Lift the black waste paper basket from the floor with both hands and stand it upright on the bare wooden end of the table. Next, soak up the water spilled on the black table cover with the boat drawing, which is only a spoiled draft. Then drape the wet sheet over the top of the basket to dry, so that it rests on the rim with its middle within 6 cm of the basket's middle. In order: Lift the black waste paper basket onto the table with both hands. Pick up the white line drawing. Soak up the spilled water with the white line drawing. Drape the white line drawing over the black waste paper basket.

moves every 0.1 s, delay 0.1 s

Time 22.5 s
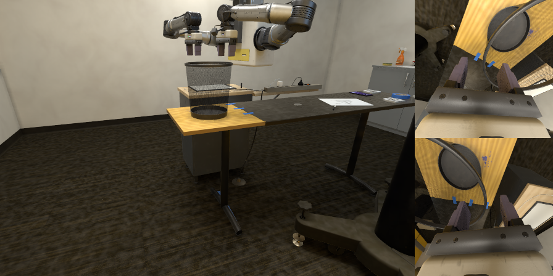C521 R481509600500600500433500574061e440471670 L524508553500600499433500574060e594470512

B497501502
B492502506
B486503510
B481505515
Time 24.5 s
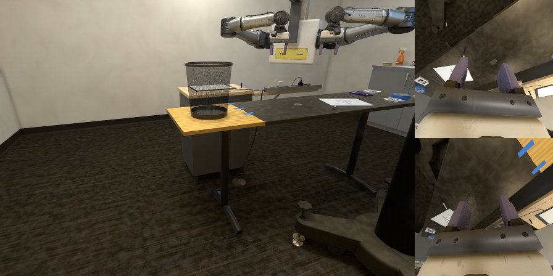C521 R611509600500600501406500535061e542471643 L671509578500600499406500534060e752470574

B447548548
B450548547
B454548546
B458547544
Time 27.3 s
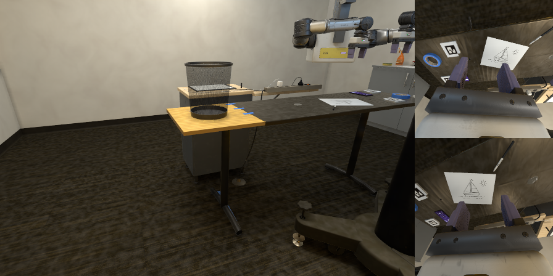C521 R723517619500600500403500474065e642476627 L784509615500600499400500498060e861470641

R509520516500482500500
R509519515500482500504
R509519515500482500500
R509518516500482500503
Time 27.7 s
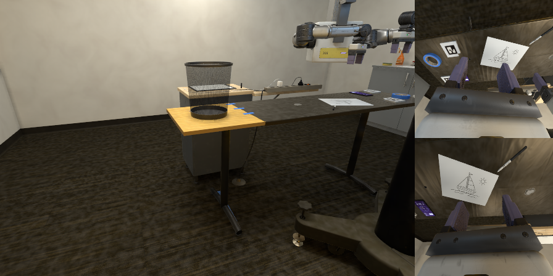C521 R727526626499600500414500449069e646482626 L784509615500600499400500498060e861470641

R509518516500482500500
R509517516501482500500
R509517515501482500500
R509518515500482500504
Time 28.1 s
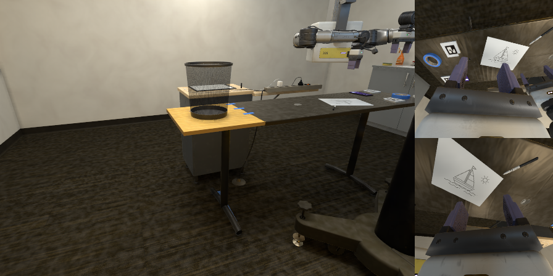C521 R731533633499600501431500427071e650487624 L784509615500600499400500498060e861470641

R509519516500482500500
R509518516500483500500
R509519515500482500500
R508521515500482499505e511509498
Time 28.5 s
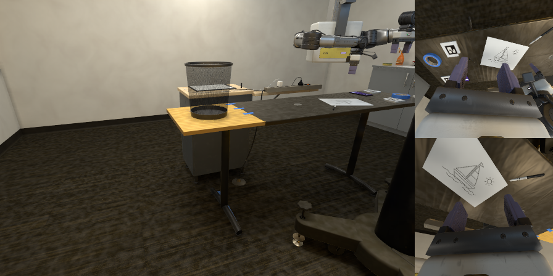C521 R735542639499600500453500412075e656492623 L784509615500600499400500498060e861470641

R508523515500482499500e512510499
R508524515500482500500
R509529515500482500500
R509536515500483500500
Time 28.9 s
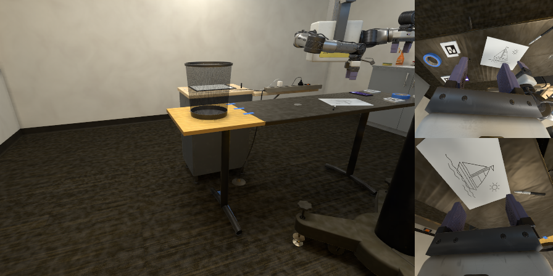C521 R739553646499600500479500402080e661498623 L784509615500600499400500498060e861470641

R508541514500485500500
R506546511500489500500
R504538506500493500500
R501526503
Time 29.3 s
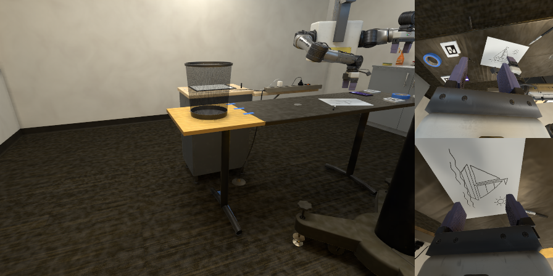C521 R742571651499600500496500400080e666509624 L784509615500600499400500498060e861470641

R500513501
hold
R500500500
hold
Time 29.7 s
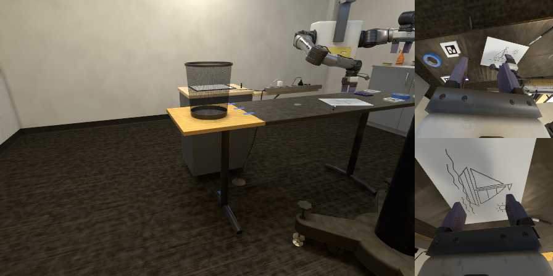C521 R742574651499600500497500400080e667511625 L784509615500600499400500498060e861470641

R500501500
R500510500
R500526502e502513502
R500534505e503517504
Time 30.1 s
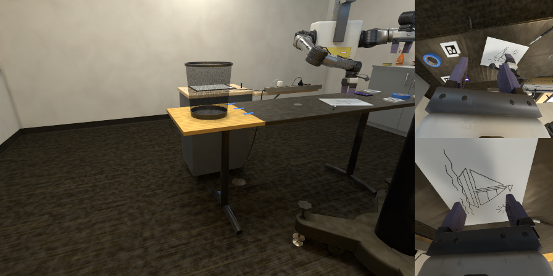C521 R742580651499600500497500400080e667514625 L784509615500600499400500498060e861470641

R499524504e502512503
hold
R500501499
hold
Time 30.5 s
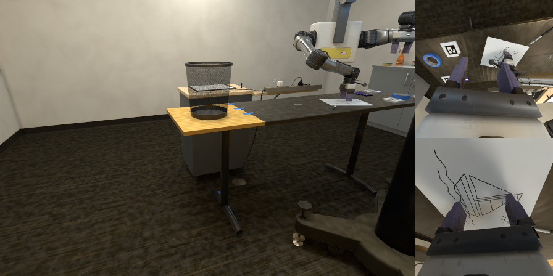C521 R742586652499600500497500400080e668517626 L784509615500600499400500498060e861470641

hold
R500505501
R500510501
R500511500
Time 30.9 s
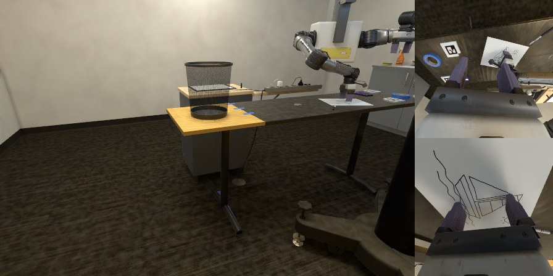C521 R742588652499600500497500400080e668518627 L784509615500600499400500498060e861470641

R500508500
R499506500
R498505501
R489505504500499500500
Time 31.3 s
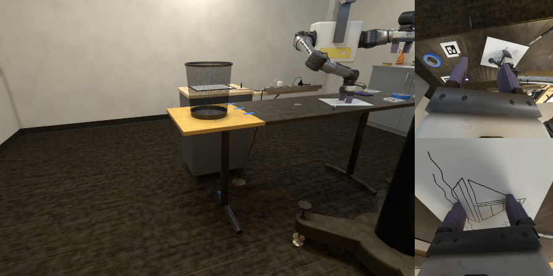C521 R742589652500600500497500400080e668519627 L784509615500600499400500498060e861470641

R477505508500497500500
R467505511500495500500
R461505511500495501500
R459505509500496501500
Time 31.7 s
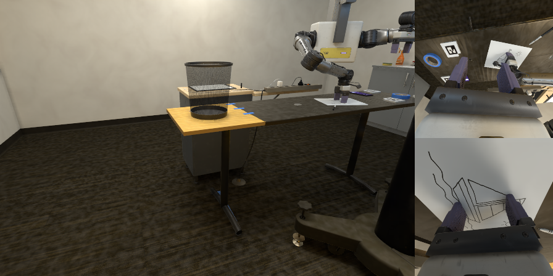C521 R730589656500600500503500400080e658518628 L784509615500600499400500498060e861470641

R460505507500496500500e465493506
R460505504500496500500e465491507
R459505501500497501500e464491509
R460506499500498501500e463491511
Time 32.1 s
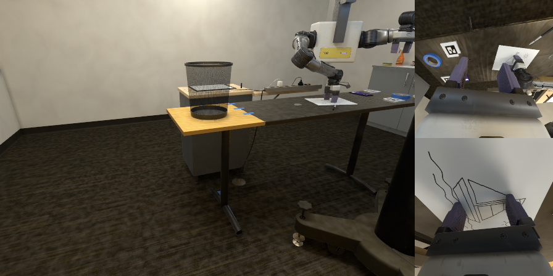C521 R714589657500600500508500400080e643514630 L784509615500600499400500498060e861470641

R460506499500498500500e463490513
R459506498500498500500
R459505498e459495522
R464505498500499501500e459503527
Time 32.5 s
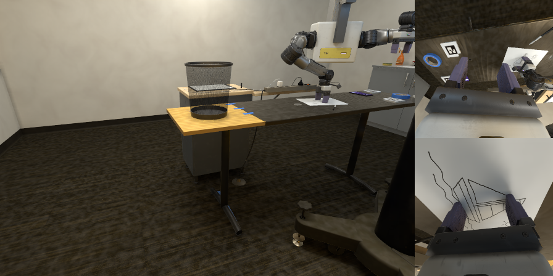C521 R698589656500600500510500401080e627509637 L784509615500600499400500498060e861470641

R469505498e462507528
R472505498500499500500e466505528
R472505498e471500524
R471505498e475495521
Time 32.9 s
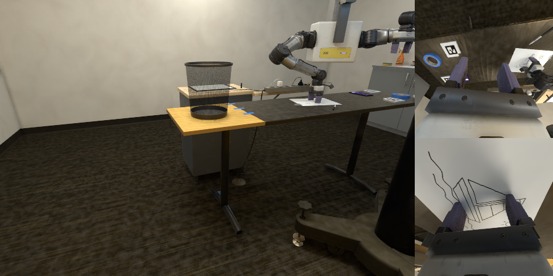C521 R686589655500600500512500401080e612509648 L784509615500600499400500498060e861470641

R472505497e475497524
R472505497e474500529
R472505498e477498527
R472506498e479495524
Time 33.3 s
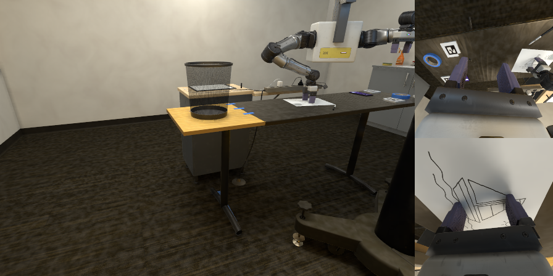C521 R675589653500600500512500401080e602507658 L784509615500600499400500498060e861470641

R472506497e480497527
R472506497e480500530
R472505498e483498527
R472505498
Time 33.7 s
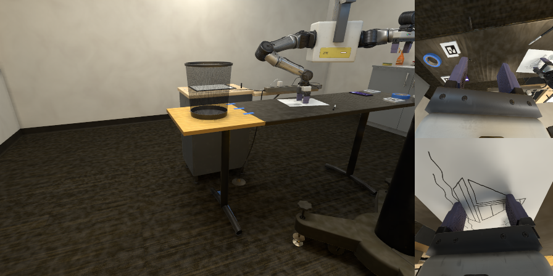C521 R664589652500600500512500401080e594505669 L784509615500600499400500498060e861470641

R472505498
R472505498
R472505498500499500500e489497524
R472505498e489500527
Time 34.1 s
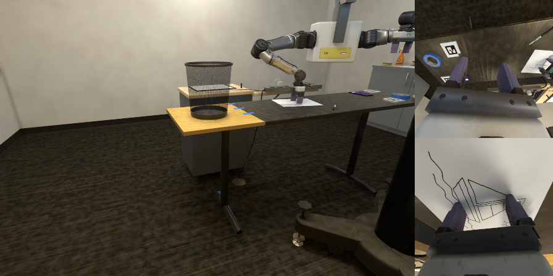C521 R653589651500600500513500401080e588502679 L784509615500600499400500498060e861470641

R472505498
R472505498500499500500
R473505497500498500500
R472505496500498501500
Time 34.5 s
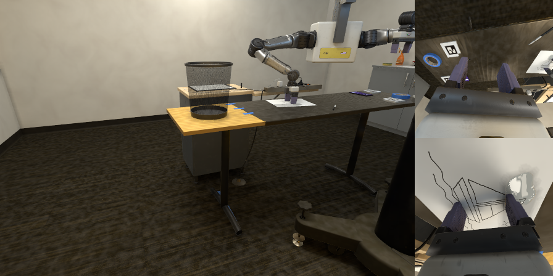C521 R642589649500600500515500401080e585500688 L784509615500600499400500498060e861470641

R472505496500498501500
R473505495500498500500
R473505494500498500500
R473505492500498500500
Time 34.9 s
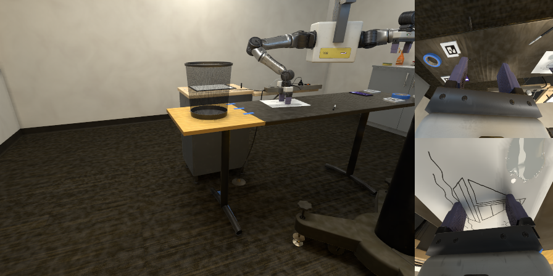C521 R632589647500600500518500402080e583497694 L784509615500600499400500498060e861470641

R475505488500498500500
R480505483500497500500
R486505479500496500500
R493505478500496500500
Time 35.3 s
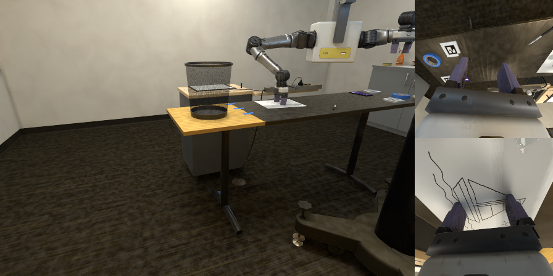C521 R623589640500600500523500403080e583497694 L784509615500600499400500498060e861470641

R498505479500497500500e505499480
R501505487e504499485
hold
R501505499500500500500
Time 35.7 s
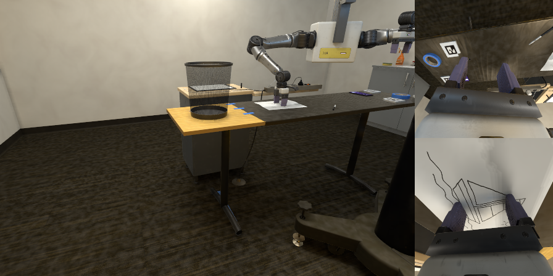C521 R622589635500600500525500403080e584496689 L784509615500600499400500498060e861470641

hold
hold
R505505491500498500500
R508505482500496500500
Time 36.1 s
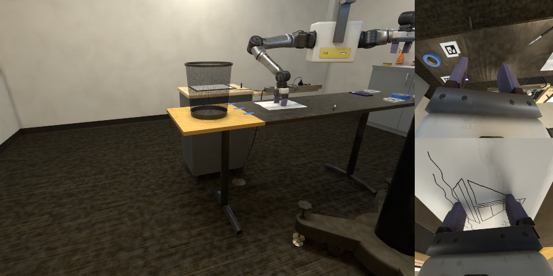C521 R623589634500600500526500404080e584496688 L783509615500600499400500498060e861470641

R514505478500495500500
R518505481500495500500
R523505488500494500500
R526505495500494500500
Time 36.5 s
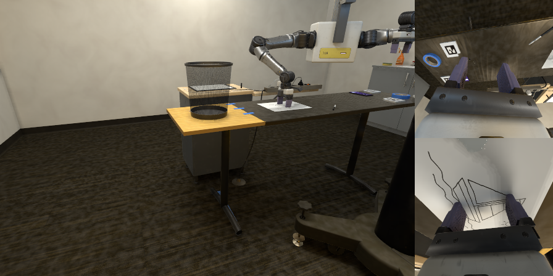C521 R629589626500600500534500406080e588497679 L783509615500600499400500498060e861470641

R528505501500494500500
R528506506500493500500
R528506509500493500500
R528506511500493499500
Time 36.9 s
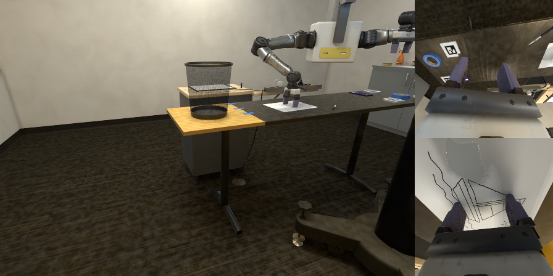C521 R640589627499600499542500409080e590499674 L783509615500600499400500498060e861470641

R527506512500493499500
R527506513500494500500e507503488
R526506514500494500500
R525506516500493499500
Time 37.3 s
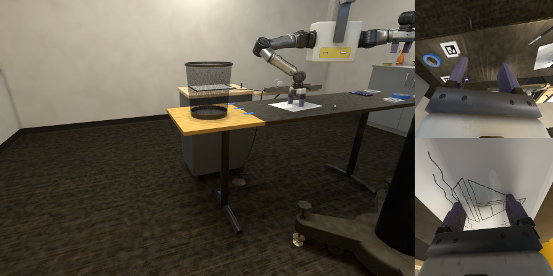C521 R650589631499600499550500414080e593499670 L783508615500600499400500498060e861470641

R524505518500493499500
R524505519500493500500
R523505519500493500500
R522505519500494500500
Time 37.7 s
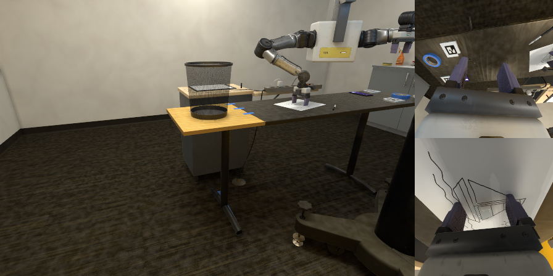C521 R659589637499600499559500419080e595502667 L784509615500600499400500498060e861470641

R521505521500494500500
R520505522500493499500
R519505522501493499500
R520505521500493500500e509508489
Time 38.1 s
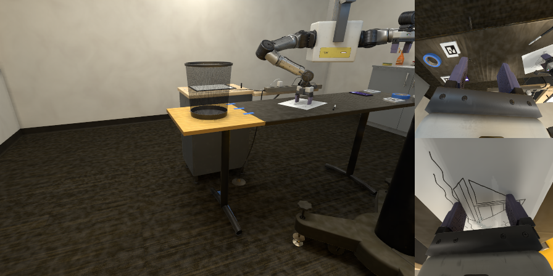C521 R666589645500600500566500425080e597504664 L784509615500600499400500498060e861470641

R523505518500493500500
R525505513500493500500
R525505504500492500500
R525505495501492499500
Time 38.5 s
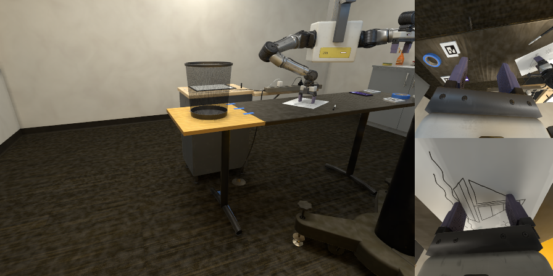C521 R675589649499600499574500432080e603507657 L783509615500600499400500498060e861470641

R520505486501492499500
R514505480500493500500
R504505477500495500500
R494505476500496500500
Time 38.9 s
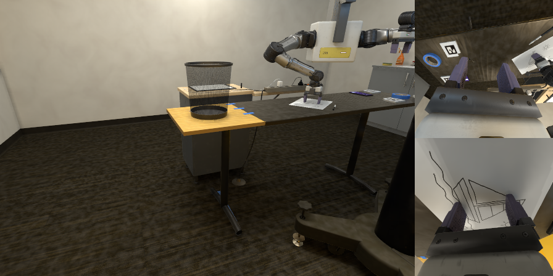C521 R681589642500600500580500440080e608506651 L784509615500600499400500498060e861470641

R487505476
R484505477500499500500
R483505478
R483505479
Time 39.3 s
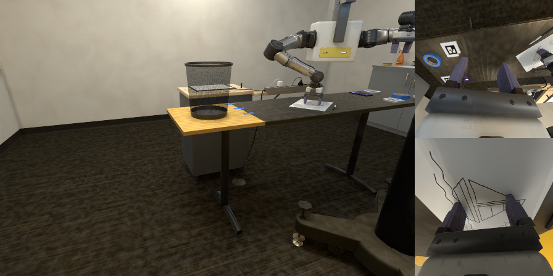C521 R675589633500600500582500442080e606503652 L784509615500600499400500498060e861470641

R483505479
R483505479e499495500
R483505479
R483505478
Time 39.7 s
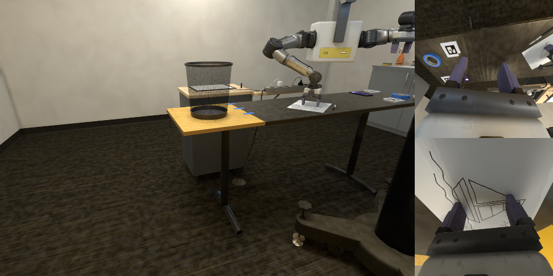C521 R669589624500600500582500442080e605500652 L784509615500600499400500498060e861470641

R483505478500502500500
R483505478
R482505479500503500500
R481505479500504500500
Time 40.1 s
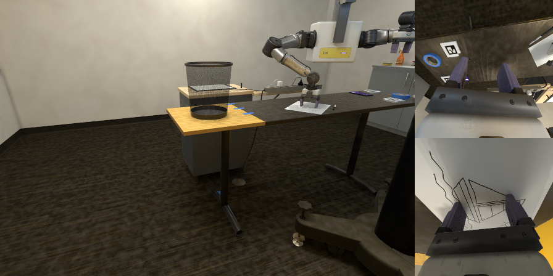C521 R663589615500600500580500440080e605499653 L784509615500600499400500498060e861470641

R480506480500504500500
R480506481500505500500
R480506482500505500500
R479506483500505500500
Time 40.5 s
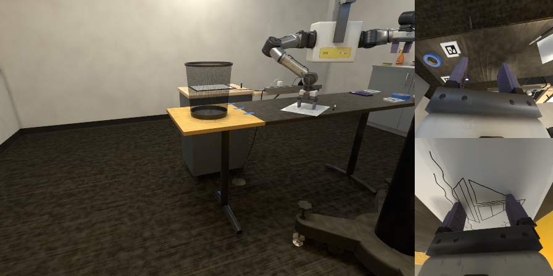C521 R655589607500600500576500435080e604499654 L784509615500600499400500498060e861470641

R480506485500504500500
R483506488500504500500
R489506493
hold
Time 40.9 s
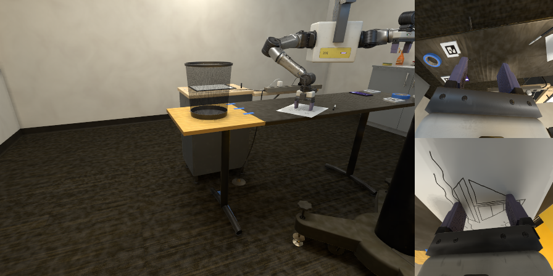C521 R649589602500600500573500431080e604499654 L784509615500600499400500498060e861470641

hold
hold
R499506501500500500497
R499506502500500500492
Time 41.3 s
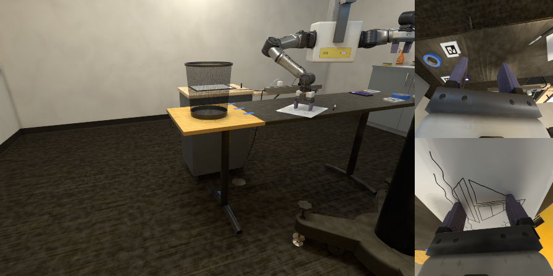C521 R649589602500600500573500431080e604499654 L784509615500600499400500498060e861470641

Re502500498
R499507502500500500490
hold
R500506502500500500493
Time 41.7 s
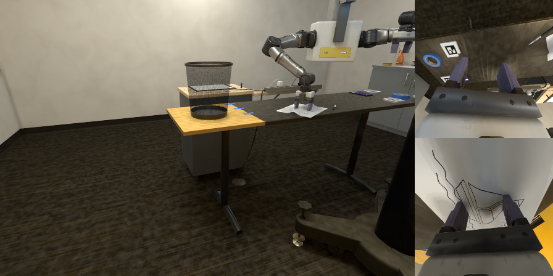C521 R649589601500600500573500431071e604498654 L784509615500600499400500498060e861470641

hold
R500506503500500500493
R500505503
R500505502500500500492
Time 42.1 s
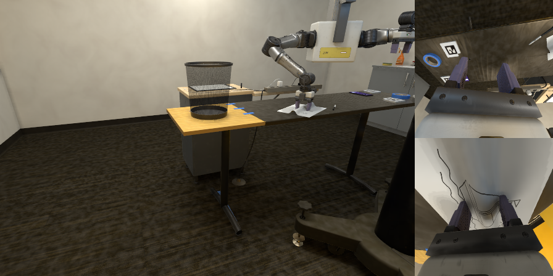C521 R648589602500600500572500431058e604498654 L784509615500600499400500498060e861470641

R501505502
R501504503500500500490
R501505503500500500490
R500505502500500500490
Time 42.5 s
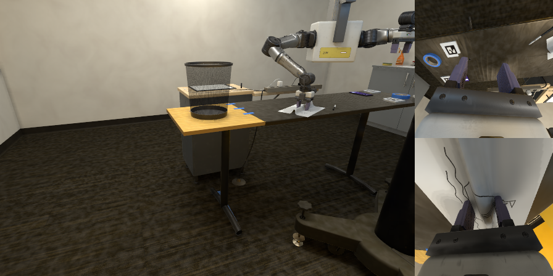C521 R648589602500600499572500431042e604498654 L784509615500600499400500498060e861470641

hold
R501504502500500500490
hold
R501505501500500500490
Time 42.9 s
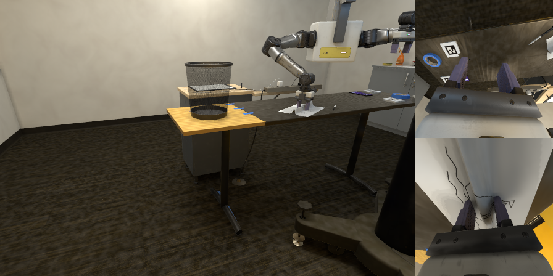C521 R648589602500600500572500431033e604498654 L784509615500600499400500498060e861470641

R501505501500500500490
R501504502500500500490
R501504503500500500490
R501504502500500500490
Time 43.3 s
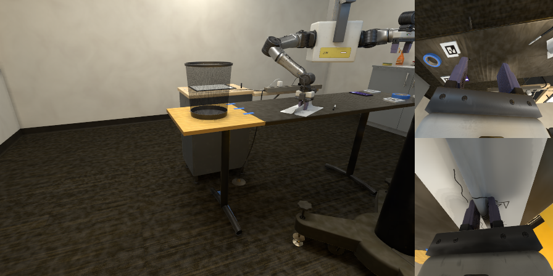C521 R649589602500600499572500431014e604498654 L784509615500600499400500498060e861470641

R501504502500500500493
R501504502500500500495
hold
hold
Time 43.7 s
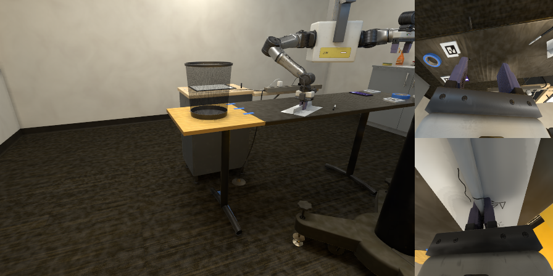C521 R649589602500600499572500431006e604498654 L784509615500600499400500498060e861470641

hold
hold
R500504502500500500490
hold
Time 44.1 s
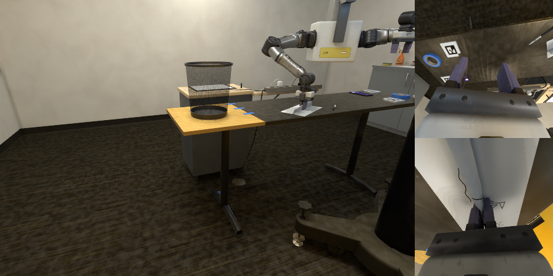C521 R649589602500600499572499431003e604498654 L784509615500600499400500498060e861470641

hold
R500504502
hold
hold
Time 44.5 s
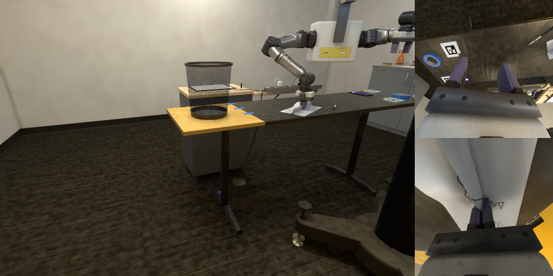C521 R649589602500600499572499431002e604498654 L784509615500600499400500498060e861470641

R499496501
R498487500
R497480499
R496477497
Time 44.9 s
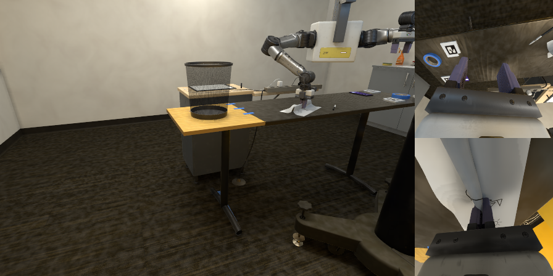C521 R648585602500600499572500431002e602496655 L784509615500600499400500498060e861470641

R496473496
R494469495
R492464495e494480506
R490459493e495478506 Le499500500
